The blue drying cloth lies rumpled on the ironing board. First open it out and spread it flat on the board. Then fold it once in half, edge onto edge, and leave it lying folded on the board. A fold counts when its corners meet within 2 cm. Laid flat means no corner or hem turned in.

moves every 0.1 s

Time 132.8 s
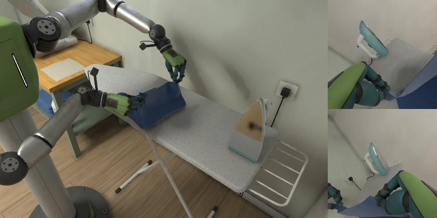C539 R475642438573535558566486426000t513540625i523546624m506552626r490543556l478542551e388641352 L510642472513598486433519572000t512461625i524453625m505450626r490457556l478458551e425578545

R484502515488490490500e489513499 L483503517492498492500
R485503515487491490500e489512499 L484503517492498492500
R485504515487491490500e489512500 L483504518492498493500
R485504515488491491500e489511499 L484504517493498493500
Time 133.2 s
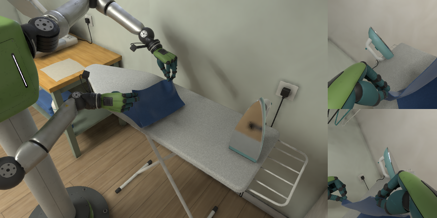C539 R468644445570536561571463440000t513540625i522546624m506552626r490543556l478542551e384646352 L503643479525594475434535566000t512461625i523453625m505450626r490457556l478458551e412575550

R485506514488491491500e489511498 L484507516493499493500m499516491
R486509513488490490500e488511498 L484511515493499494500
R487512512488490490500t506532484e487512498 L485515514494499494500
R488515511488491490500e487512499 L486517513494500493500i495514493e466550504
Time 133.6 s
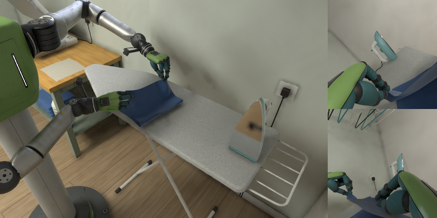C539 R462648451566538564572443460000t513540625i522546624m506552626r490543556l478542551e378651352 L497648486535588467437548560000t513461625i523453624m507450626r490457556l478458551e397589555

R488516512489491490500e487512500 L487518513494500493500e465555499
R488517512489490490500e486512500 L487519513494500494500
R490516510489491490500e486511500 L488518511494500495500
R491513509491492492500e487510502 L490515509495500495500
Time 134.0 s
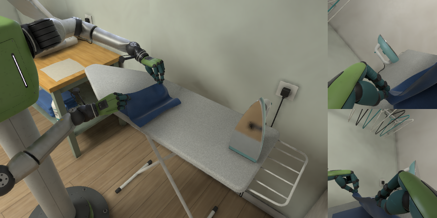C539 R457655456563540567566428480000t513540625i522545624m506552626r490543556l478542551e372656352 L492655491543580459441560555000t513461625i523453625m507450626r490457556l478458551e383611553

R493511507494494494500e489509502 L492511507497500496500
R496507504496496496500e492506502 L495507505498500498500
R498503502e495504501
R500501500 L499501501
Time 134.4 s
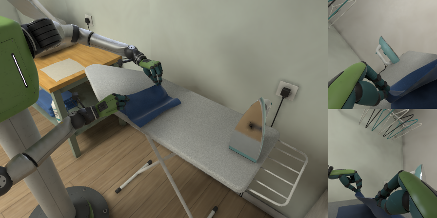C539 R455658458562540568564424487000t513540625i522545624m506552626r490543556l478542551e369659353 L490658492545578457443563553000t513461625i523453625m507450626r490457556l478458551e378619550

hold
R500500500
hold
hold
